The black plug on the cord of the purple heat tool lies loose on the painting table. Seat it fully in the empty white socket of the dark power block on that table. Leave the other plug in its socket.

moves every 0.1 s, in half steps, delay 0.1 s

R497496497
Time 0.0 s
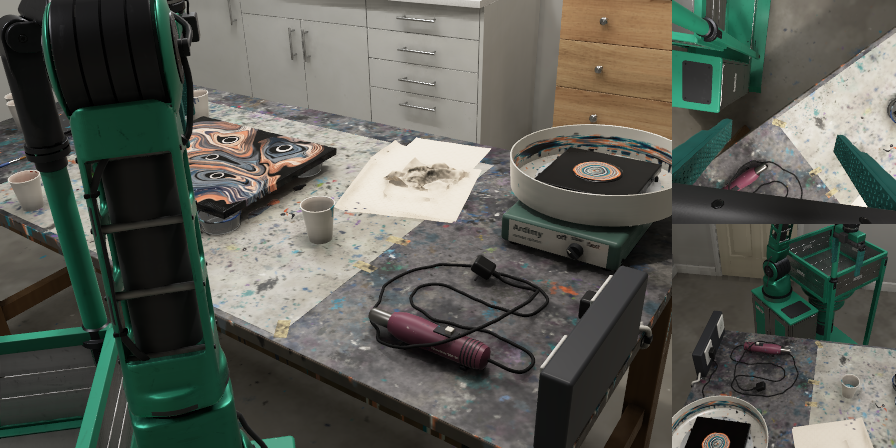C529 R435594496500600501486499599128e446538397

R504502505
R519508509499498498500
R538520516499494498500
R559532525499488498500
R578542529498476496500
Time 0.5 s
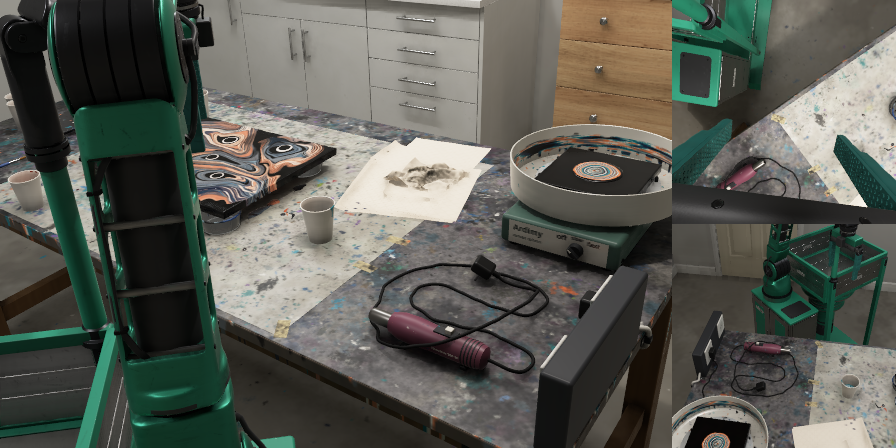C529 R444599500500600500482500598128e447538399

R589548534500460496500
R595550533498444496500
R597548532496432495489
R590546531496428495500
R590550531496424495488
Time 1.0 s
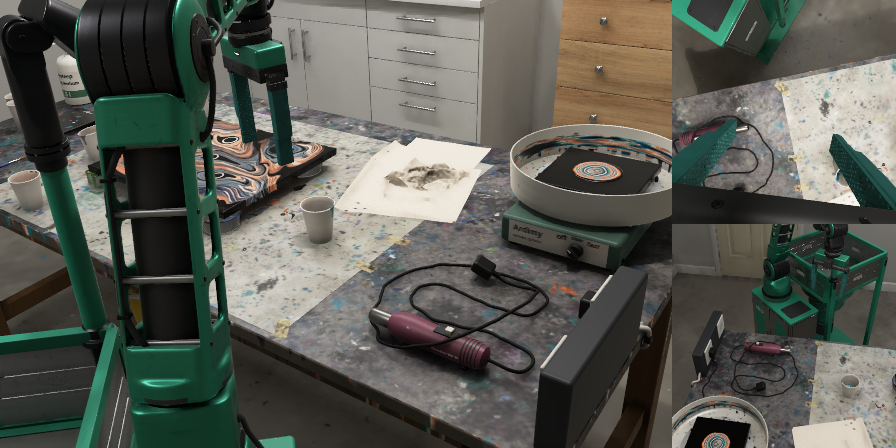C529 R466611508503600498440503580117e450540406

R586550528496424495500
R582548528494424496488
R583548530494424496500
R586550528492424497488
R585552526492426497500
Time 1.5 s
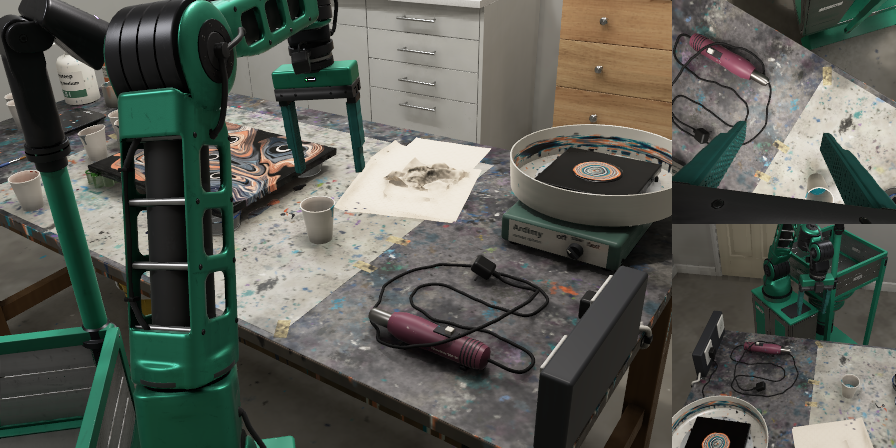C529 R492625517508600496401508514081e452547424

R589556529492424497488
R586556528490424498500
R581556526490426498491
R584556523488426498500
R588556523488424498500e557568582
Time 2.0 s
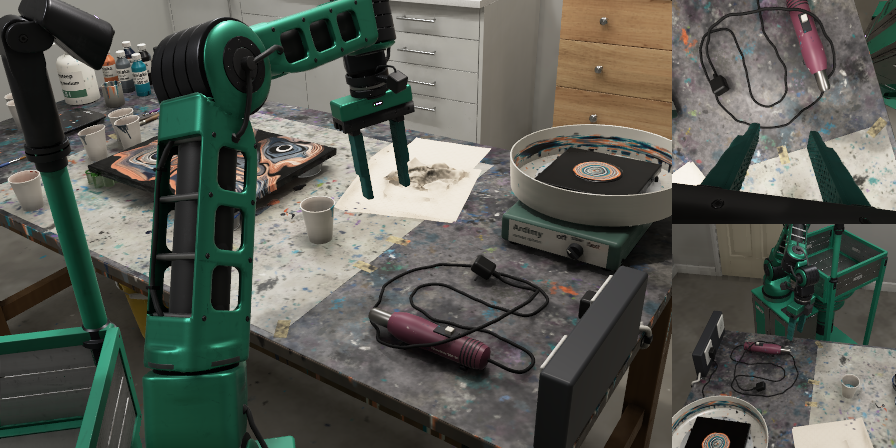C529 R514639524512599494413508452060e457555439

R590560522488432498500e565574579
R586566524490440498500e572578571
R586568524493456499500
R588568521496470500503
R582564519498484501500
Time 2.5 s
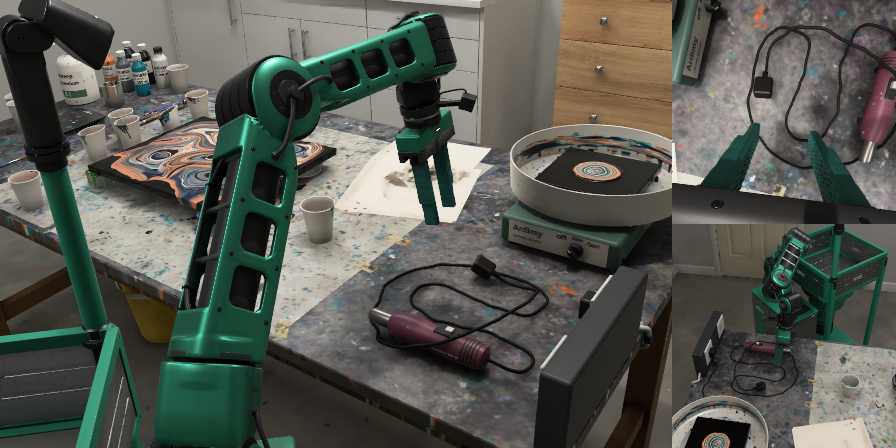C529 R538656530517598492450501413060e469572457

R573558517500494500500
R551544513
R534530507501500497494
R519516503
R504504500
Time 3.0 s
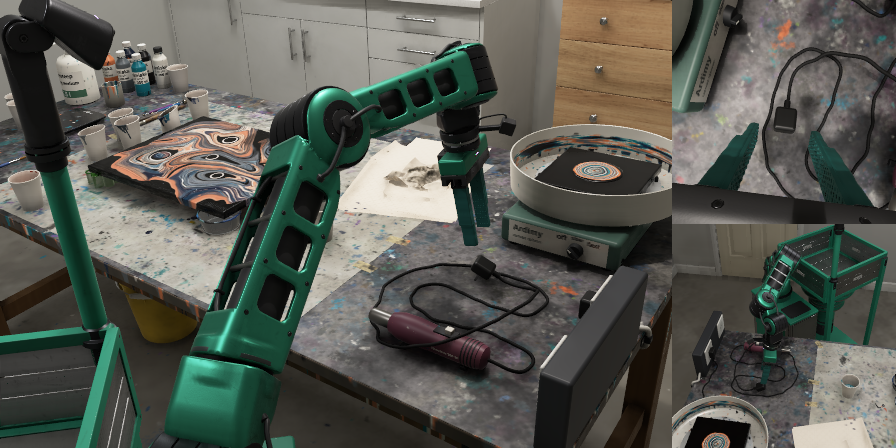C529 R553669534517598492455500411063e484585463

R499502498500500500504
R495500498500500500500
hold
hold
hold
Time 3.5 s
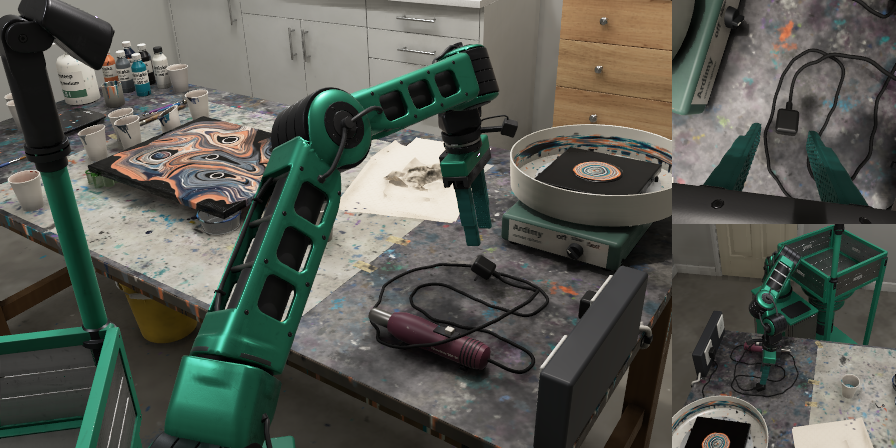C529 R554669534517598492455501411057e485585463

R497498497
hold
R494498496
R494498496
hold
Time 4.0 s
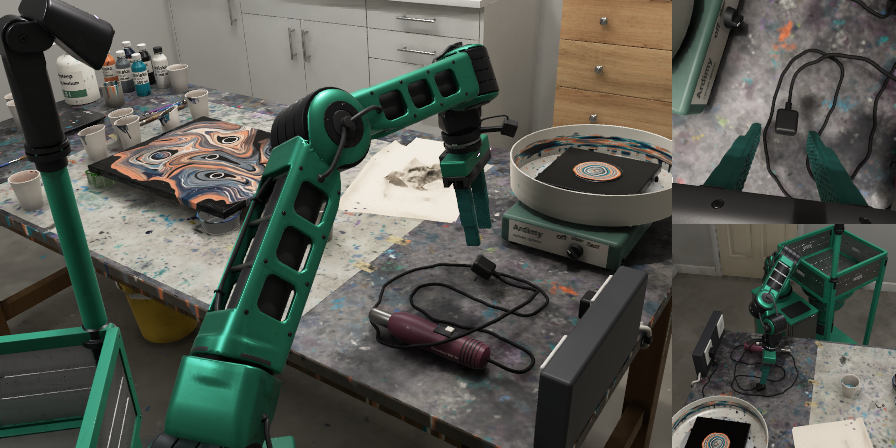C529 R554669534517598492455501411057e484585463

hold
hold
R498512496
R502524495
R506540493499500498500
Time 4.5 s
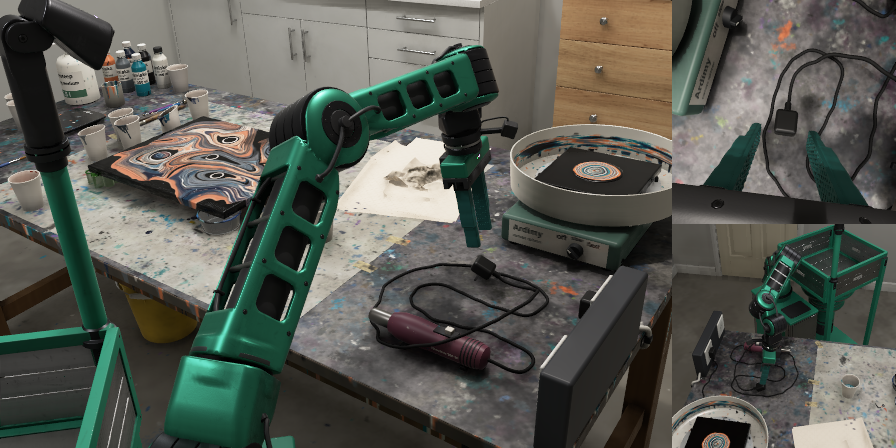C529 R554671533517598492455501411057e484585463

R509548492
R509556492
R511554491499500498500
R504540494
R502528495
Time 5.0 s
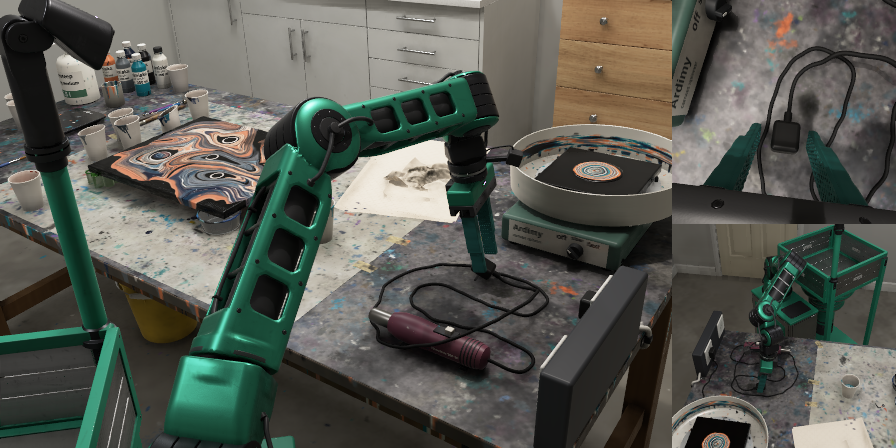C529 R557685532518598491455500411057e480591469

R498510496
hold
hold
hold
R497498499500500500460
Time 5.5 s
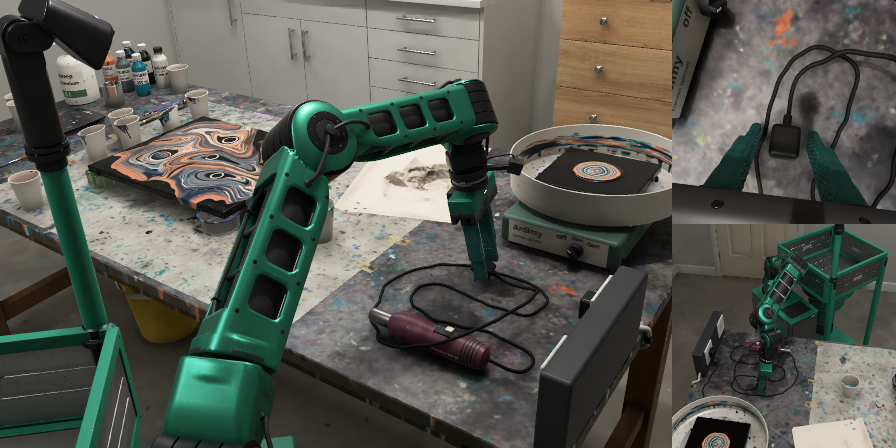C529 R557687531518598492455501411057e480592469

R497500499500500500460
R497500497500500500460
R497498497500500500460
R497498499500498500490
R497498499500498500490
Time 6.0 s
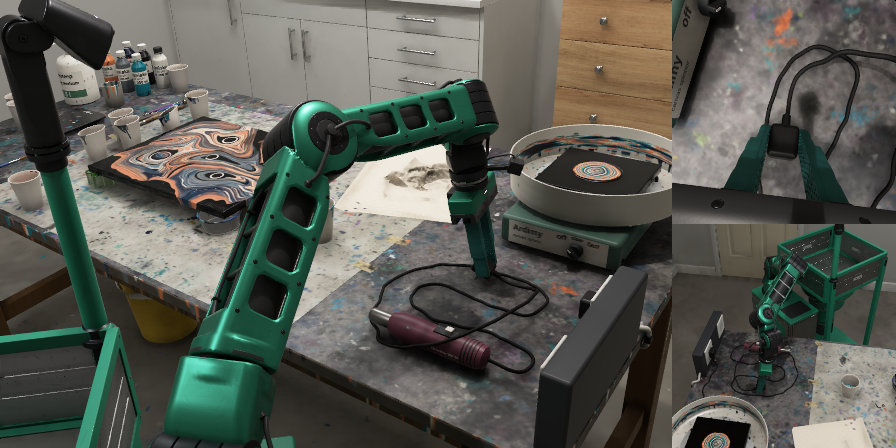C529 R558687531518598492455500411035e480592469

R497500497500500500490
R497498497
hold
hold
hold
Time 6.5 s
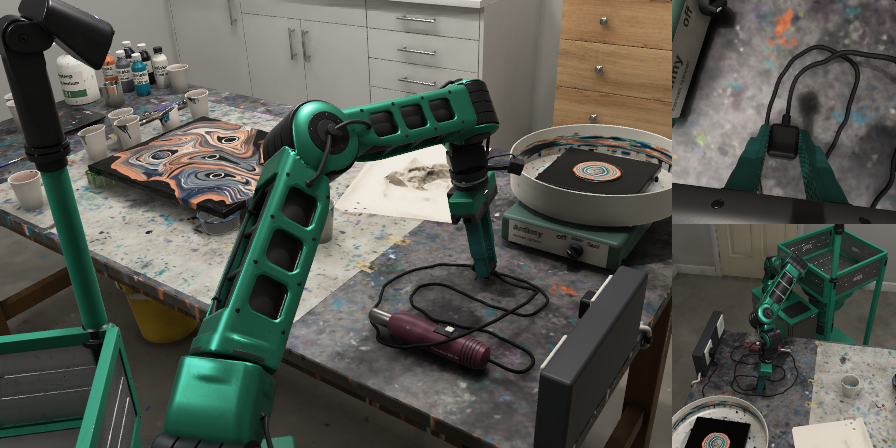C529 R558687531517598492455500411035e480592469

hold
hold
R497500499
Re528506494
Re528498490
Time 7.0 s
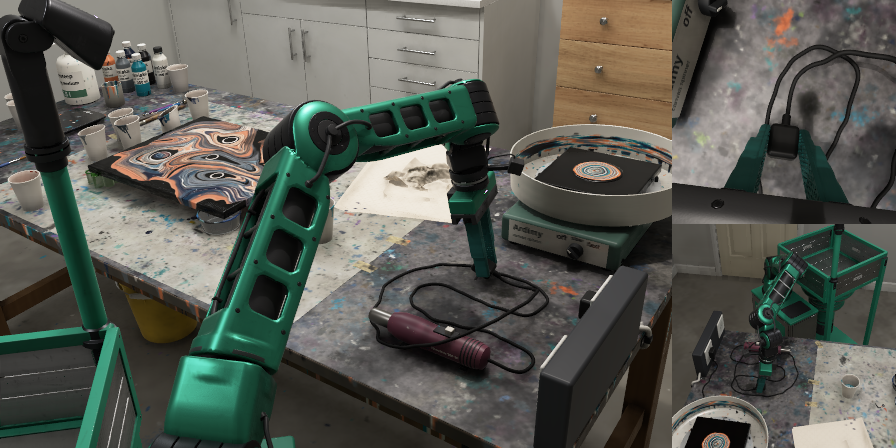C529 R558687532517598492455500411035e480591469

Re526496489
Re526496489
Re526498489
R497492497
R495476498
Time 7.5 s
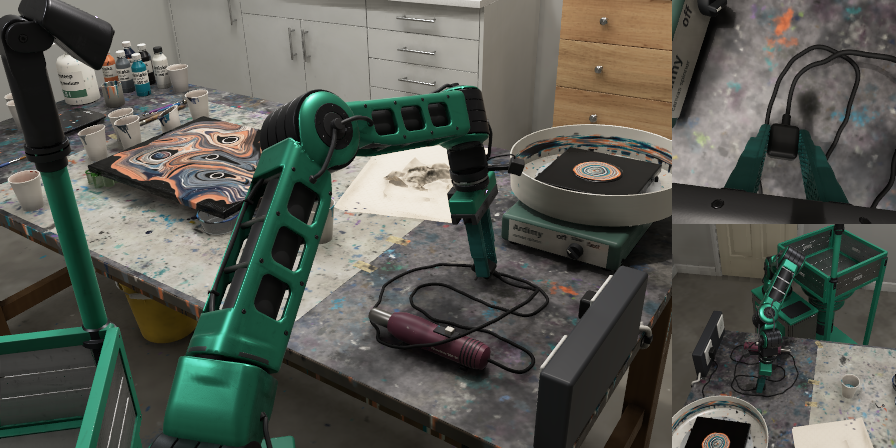C529 R558686531517598492455500411035e481586465

R494452496499504498500
R497428493501512497500
R496416480505530496500
R490414463508554494500
R486432452511568491500
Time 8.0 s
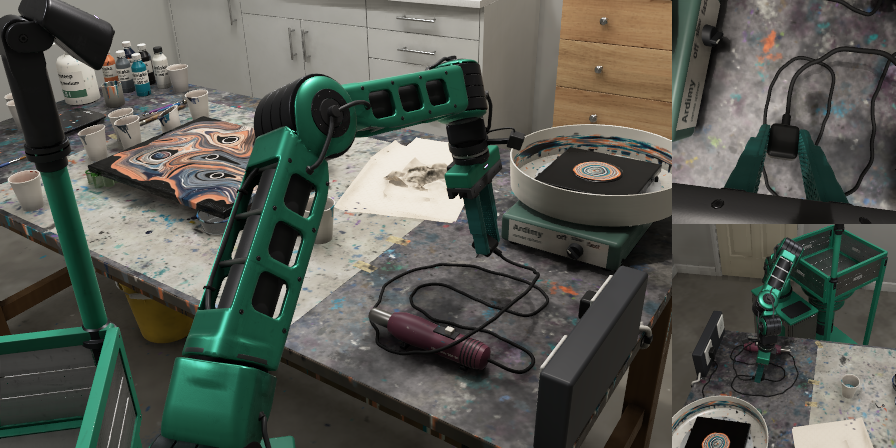C529 R557669527518598491436505423035e479576458

R487450449510574487500
R484464448508576483500
R483476446507576482500
R482480444508574479500
R486486447509572476500
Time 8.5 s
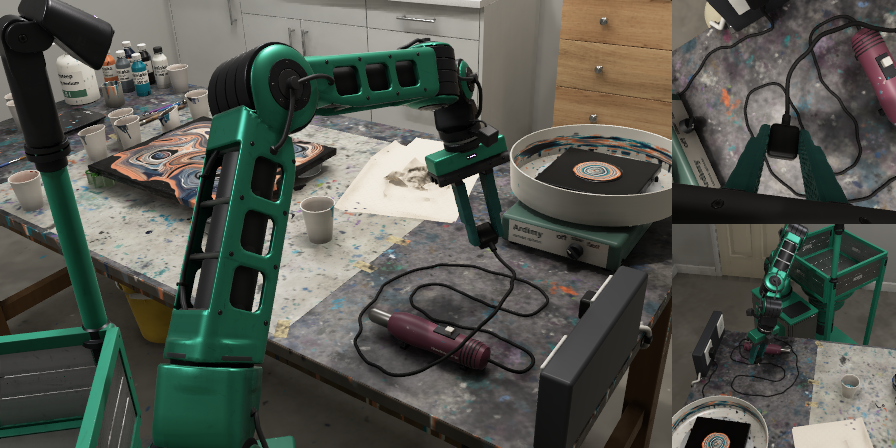C529 R554660513524596486404522483035e466564450

R486486447510572474500
R484488448510572472500
R483490446511570471500e480496498
R483492446513570468500e484498498
R485492445516570467500e484498498
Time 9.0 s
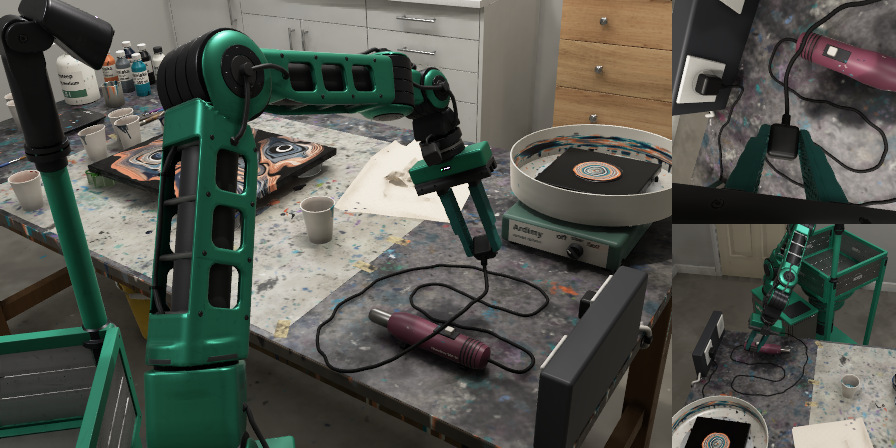C529 R550657499536590477423543547035e454559444

R481494447518568466500
R481496447518566466500
R484496448519566463500
R484496448521564463500
R484496448525562461500
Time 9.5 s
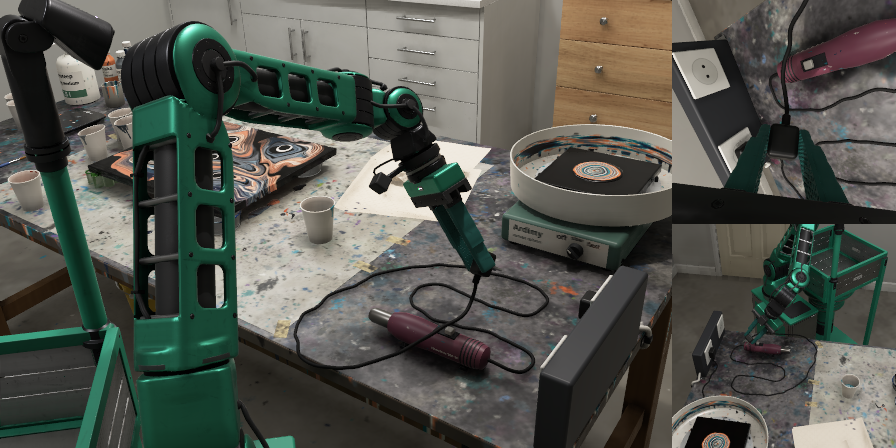C529 R547657486546583469475546585035e448557441

R484498448526562460500
R484500448527560458500
R485502441527558456500
R486506428528556453500
R494516415522548456500
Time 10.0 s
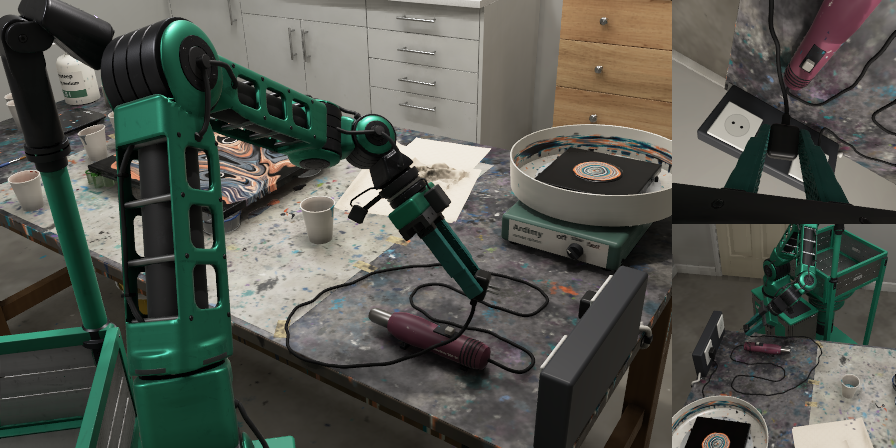C529 R543658468558571459543516589035e443554437

R505530402514534461500
R523540403506520473500
R537542423501508487500
R541536448
R536524467
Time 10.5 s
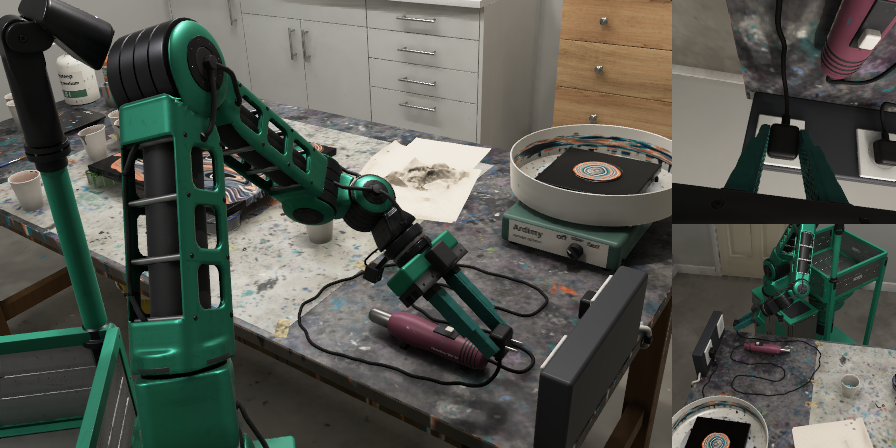C529 R549667448564561453559500580035e445555438

R521510482
R508502494
hold
hold
hold
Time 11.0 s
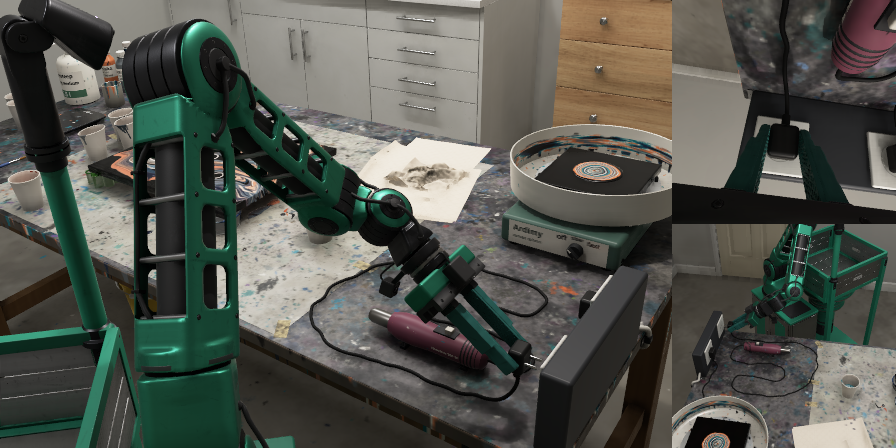C529 R554670445564561453559500580035e449555439

hold
hold
R496498502
R497498503
hold
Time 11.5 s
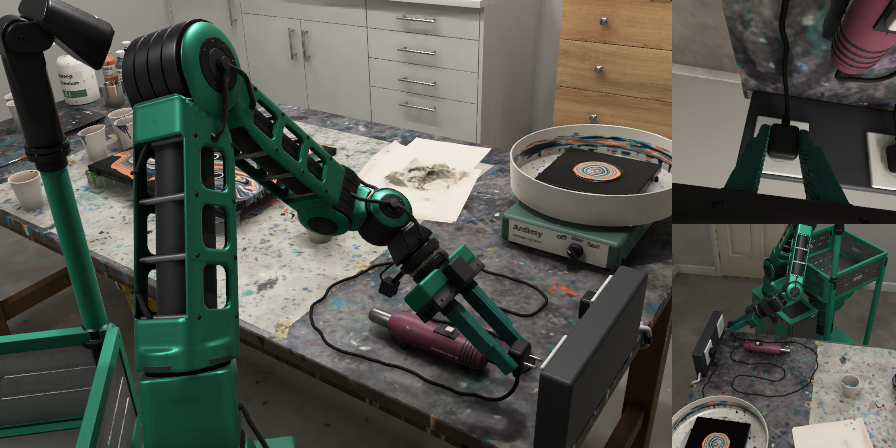C529 R554670445564561453559500580035e449555439

hold
hold
R500500496500502500500
R510506487502502499500
R516510482502502499500
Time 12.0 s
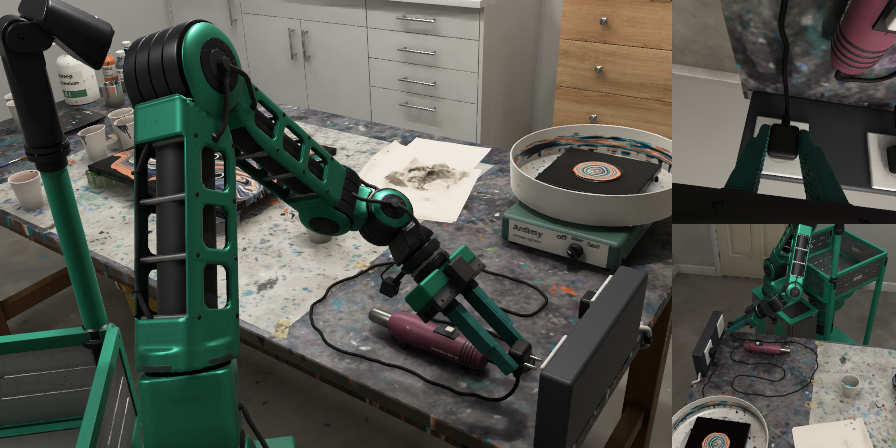C529 R555670444563561453560499580035e449556440

R516506482
R515500485
R515496485
R514496487
R514498487
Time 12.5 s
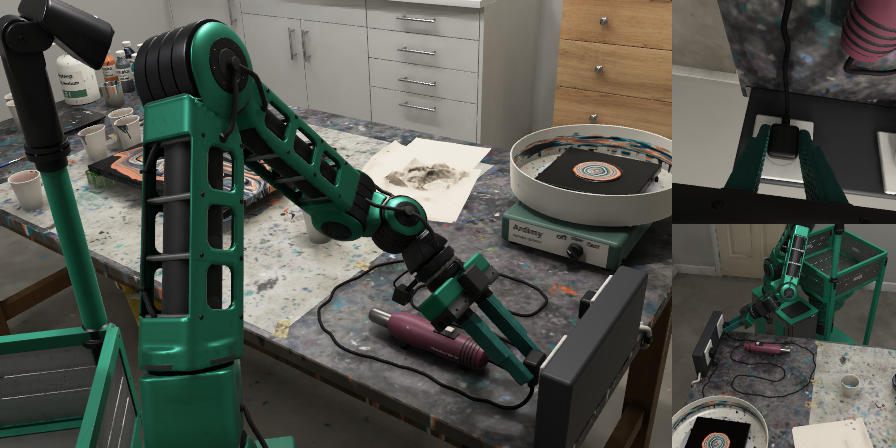C529 R559671441563562453560499580035e452556440

R509498490
R509498490
R510498489
R512498488
R514498487
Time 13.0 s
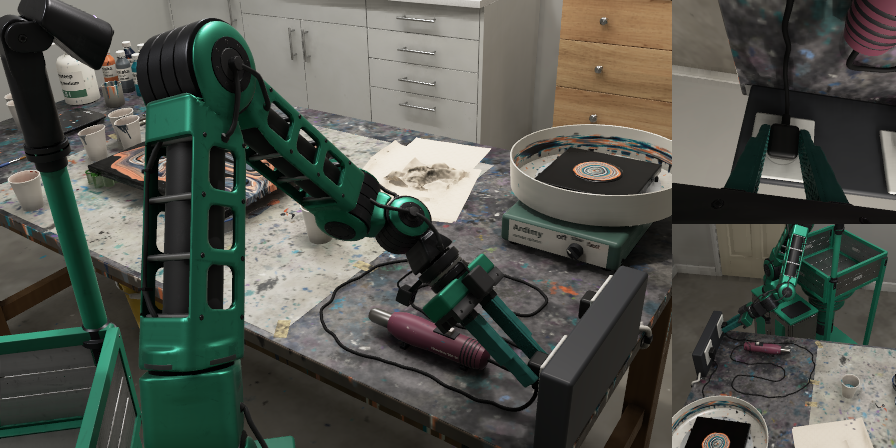C529 R560671440563562453560500580035e453555439

R513498486
R513498486
R510498489
R512498488
R514498487
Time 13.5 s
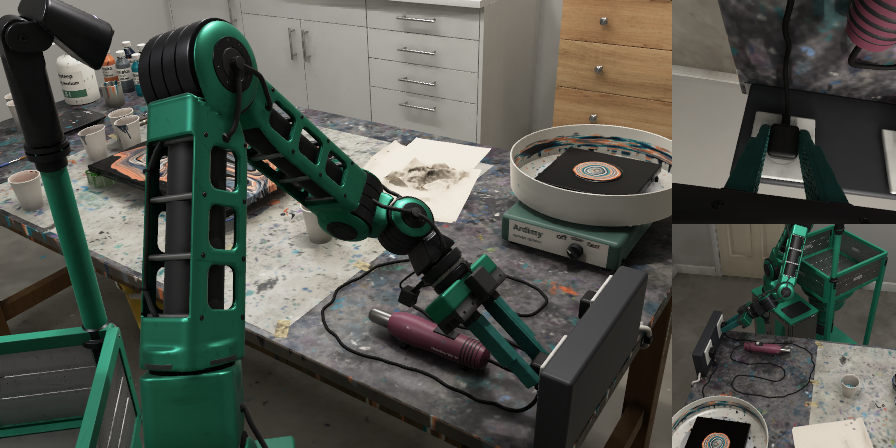C529 R561671439563562453560499580035e453555439

R513498486
R513498486
R515498485
hold
hold
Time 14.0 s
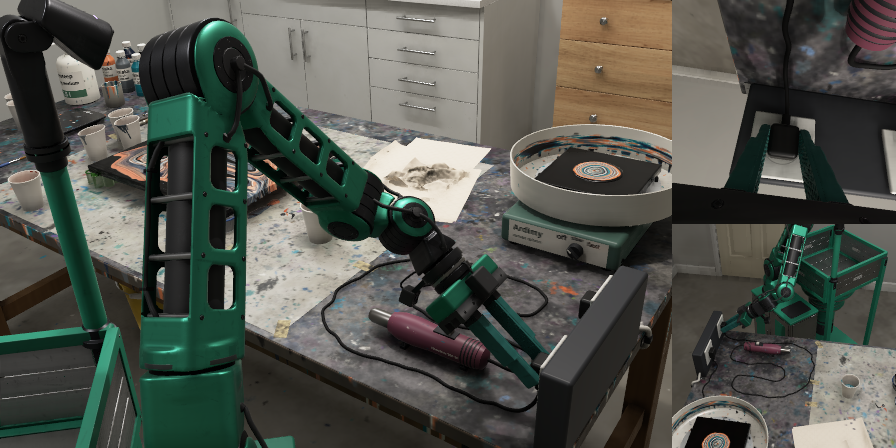C529 R561671439563562453560500580035e454555439

hold
hold
hold
R498498496499500498500
hold
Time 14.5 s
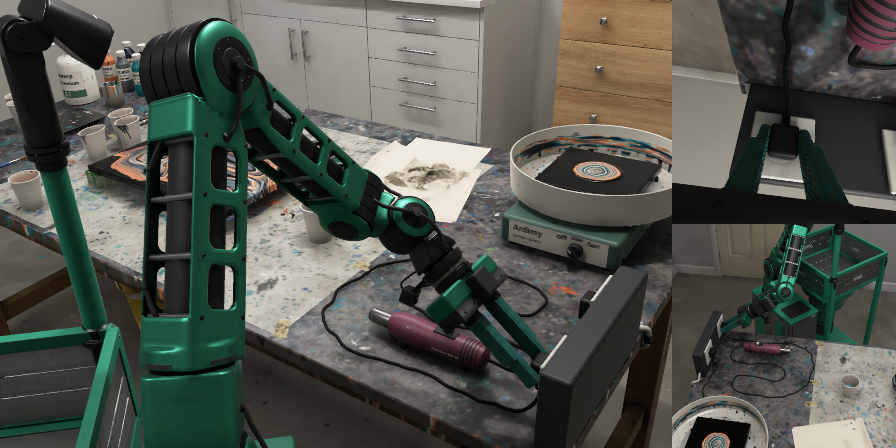C529 R561671439563562453560500580035e454555439

R494498501
R488498503
hold
R488498503499502498500
hold
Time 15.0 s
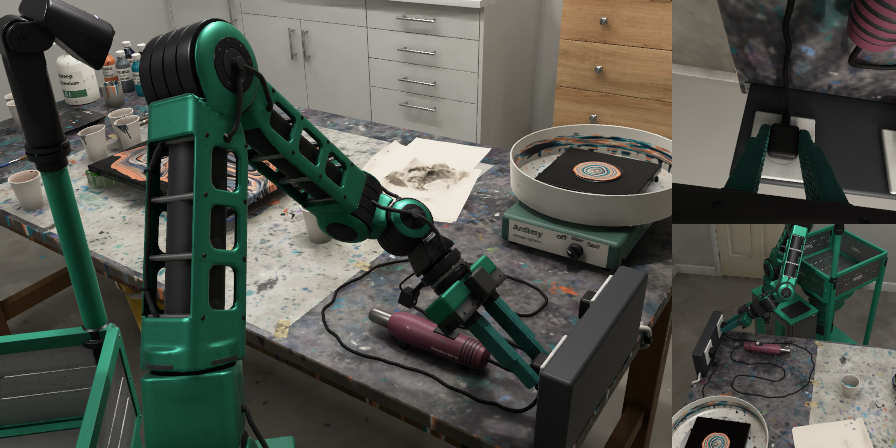C529 R561672439564561453560499580035e453556440

hold
R497498499500500500500
hold
hold
hold
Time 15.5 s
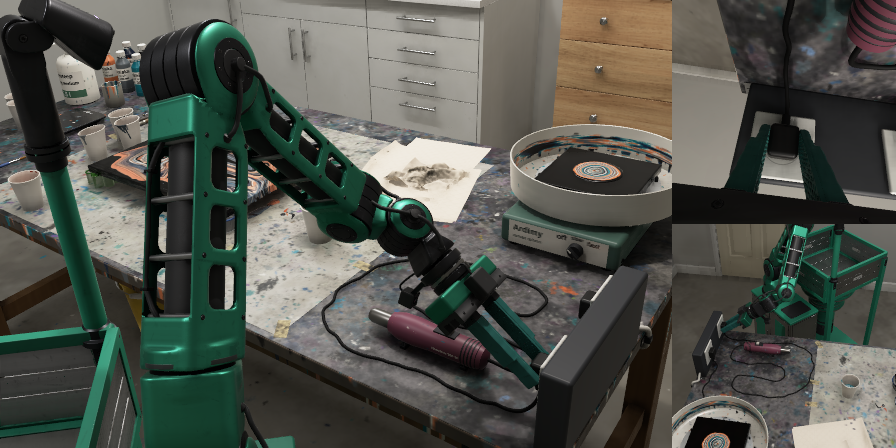C529 R561672439564561453560499580035e453556440

hold
hold
hold
hold
R497498499500500500522
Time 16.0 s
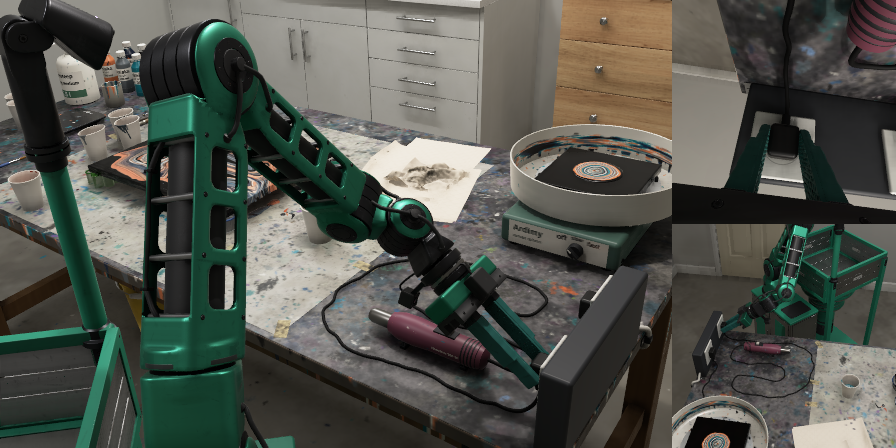C529 R561672439564561453560499580035e453556440

hold
hold
hold
hold
hold
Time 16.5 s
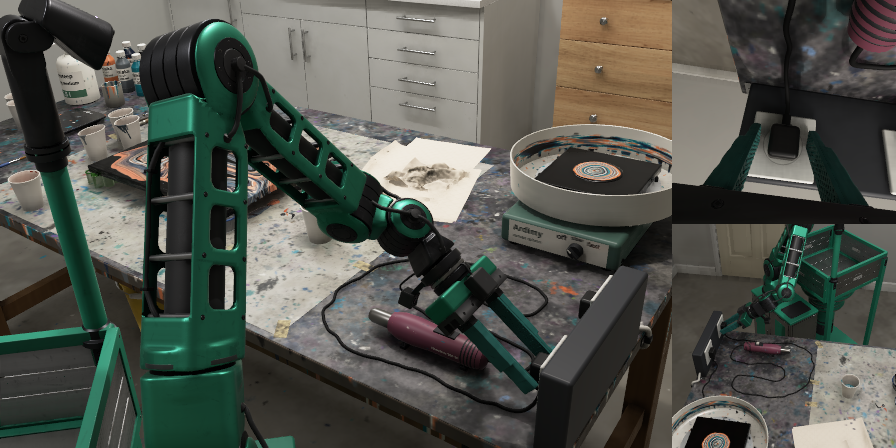C529 R561672439563561453560500580057e453556440

R496496502
R486490508
R474482516
R466472523
R465462526500502500500
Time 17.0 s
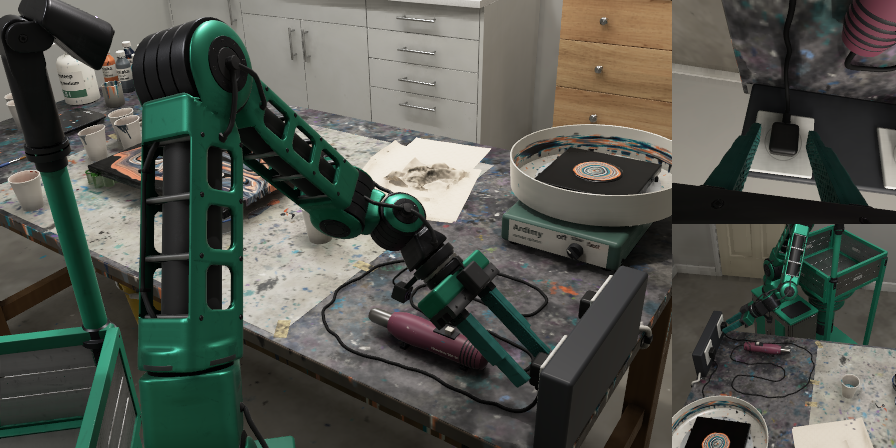C529 R557668442564561453560499580057e451554438

R460454528
R458450529
R460452528
R464454528
R472464521
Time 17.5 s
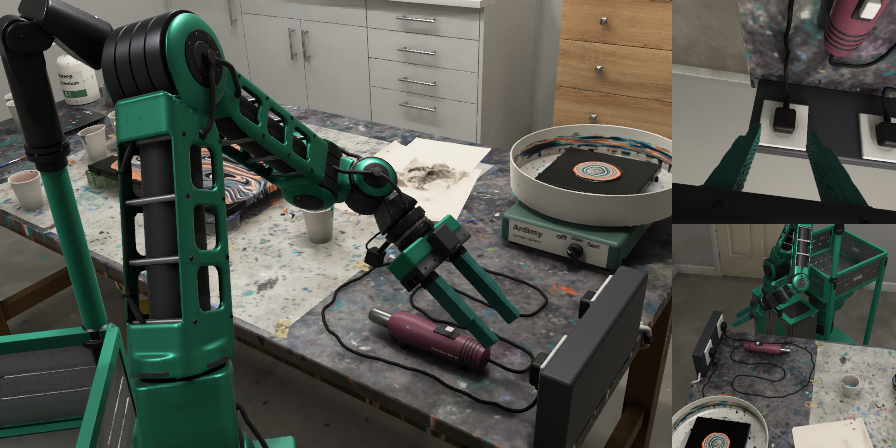C529 R547656450563562453560499580057e445551432

R480474513
R488484507
R493490503
R496494502
hold
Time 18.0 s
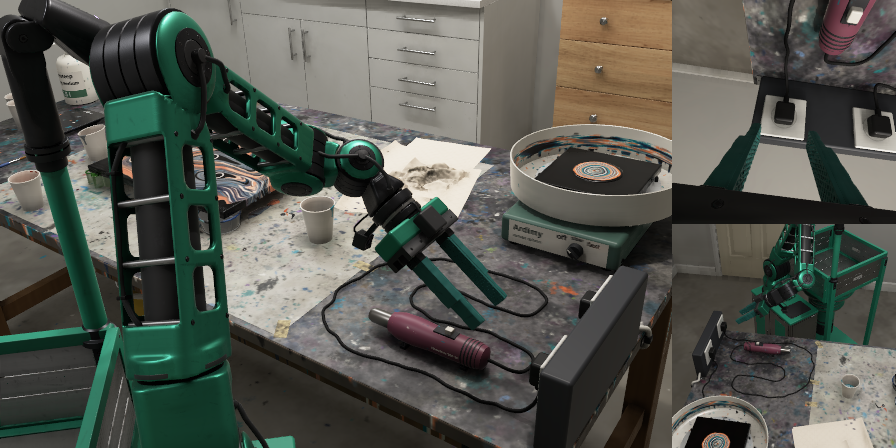C529 R544653452563561452561499580057e443550431

hold
hold
hold
hold
hold
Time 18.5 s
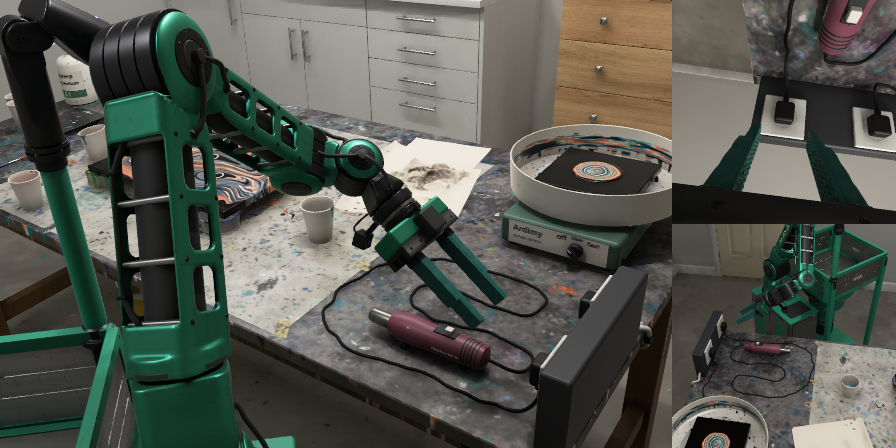C529 R544652452563561452561499579057e443550431

hold
hold
hold
hold
hold
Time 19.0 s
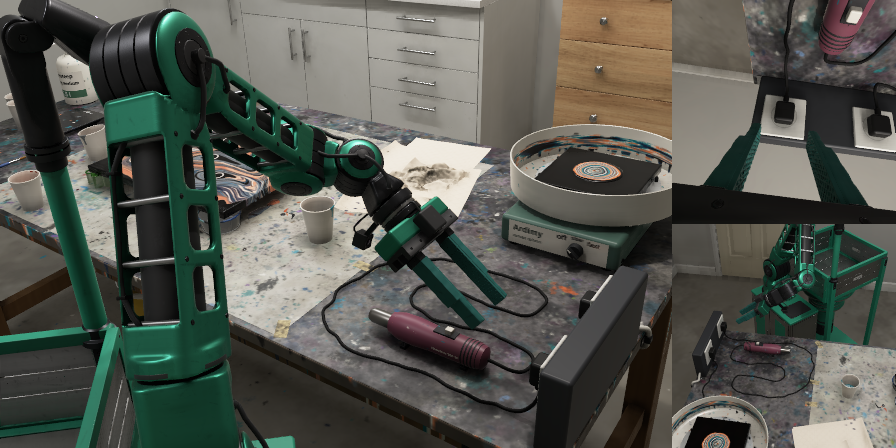C529 R544652452563561452561499579057e443550431

done
